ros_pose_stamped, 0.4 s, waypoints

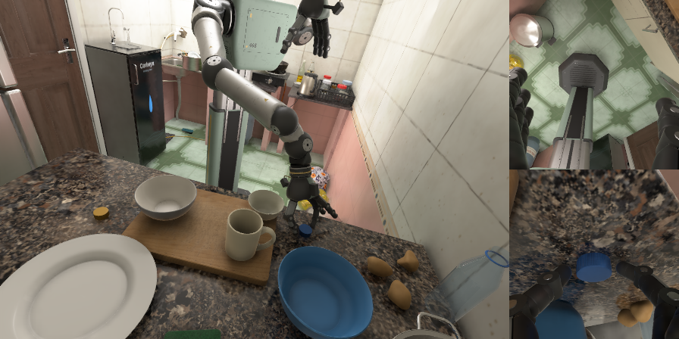R 799 -212 20, 47 0 -88, 0 100 0, 46, tips 0 -33 145, 23 101 131, 0 31 147, -23 101 131. L 479 -82 428, 0 0 -100, 0 -100 0, 126, tips 0 76 145, 23 -74 147, 0 -74 147, -23 -74 147. Camera 1101 -650 509, -67 50 -55, 51 85 15
right_pose: {position: {x: 0.7987, y: -0.2119, z: 0.0196}, orientation: {x: -0.001, y: 0.970, z: 0.000, w: 0.242}}
right_gripper: {position: 0.0462}
right_thumb: {thumb_x: 0.0000, thumb_y: -0.0331, thumb_z: 0.1449}
right_index: {index_x: 0.0230, index_y: 0.1010, index_z: 0.1305}
right_middle: {middle_x: 0.0000, middle_y: 0.0308, middle_z: 0.1466}
right_ring: {ring_x: -0.0230, ring_y: 0.1011, ring_z: 0.1305}
left_pose: {position: {x: 0.4786, y: -0.0821, z: 0.4280}, orientation: {x: -1.000, y: 0.000, z: 0.001, w: 0.001}}
left_gripper: {position: 0.1261}
left_thumb: {thumb_x: 0.0000, thumb_y: 0.0758, thumb_z: 0.1449}
left_index: {index_x: 0.0230, index_y: -0.0741, index_z: 0.1465}
left_middle: {middle_x: 0.0000, middle_y: -0.0741, middle_z: 0.1465}
left_ring: {ring_x: -0.0230, ring_y: -0.0741, ring_z: 0.1465}

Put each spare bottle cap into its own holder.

right_pose: {position: {x: 0.7989, y: -0.2120, z: 0.0199}, orientation: {x: -0.004, y: 0.970, z: -0.001, w: 0.243}}
right_gripper: {position: 0.0300}
right_thumb: {thumb_x: 0.0000, thumb_y: -0.0245, thumb_z: 0.1449}
right_index: {index_x: 0.0230, index_y: 0.1027, index_z: 0.1288}
right_middle: {middle_x: 0.0000, middle_y: 0.0217, middle_z: 0.1466}
right_ring: {ring_x: -0.0230, ring_y: 0.1027, ring_z: 0.1288}
left_pose: {position: {x: 0.4792, y: -0.0813, z: 0.4279}, orientation: {x: -1.000, y: 0.001, z: 0.001, w: 0.001}}
